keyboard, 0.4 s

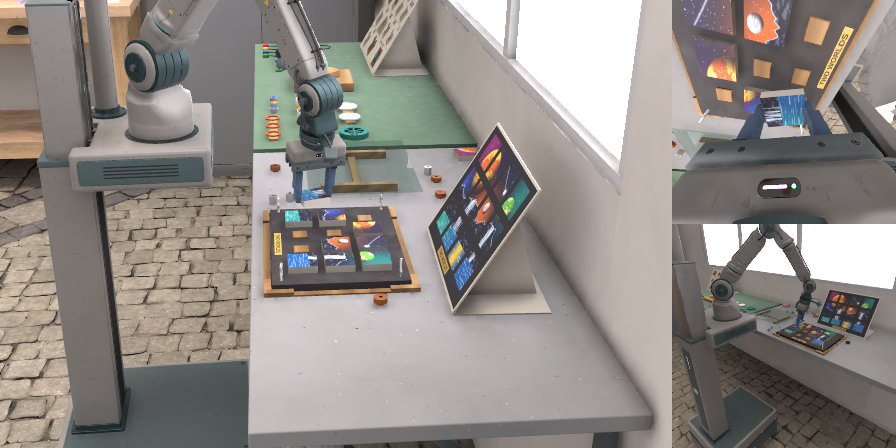R -47 719 1733, -8 98 19, -93 0 -38, 55. Base. Camera 822, 0 41 91, 100 0 0

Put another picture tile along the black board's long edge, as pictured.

> a20 f42 s20 e14 x10
